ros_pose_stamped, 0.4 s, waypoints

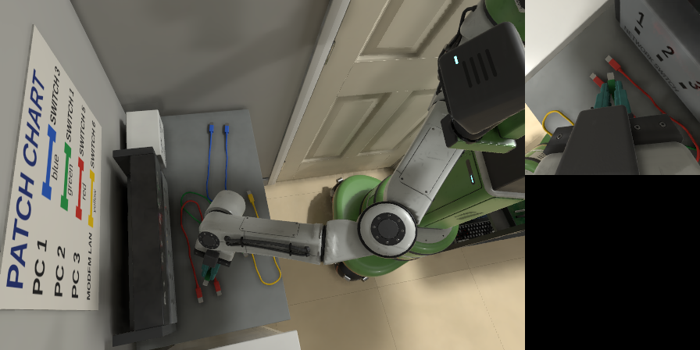R 822 360 54, 15 50 -85, 96 -29 0, 13. Base. Camera 779 457 919, -9 -41 -91, -99 -4 12
pose: {position: {x: 0.8216, y: 0.3601, z: 0.0537}, orientation: {x: -0.772, y: -0.575, z: -0.216, w: 0.164}}
gripper: {position: 0.0126}
base: {forward: 0.0000, left: 0.0000, turn_left: 0.000}

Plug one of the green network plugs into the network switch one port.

pose: {position: {x: 0.8318, y: 0.3884, z: 0.0586}, orientation: {x: -0.880, y: -0.385, z: -0.255, w: 0.110}}
gripper: {position: 0.0000}
base: {forward: 0.0002, left: 0.0001, turn_left: 0.000}
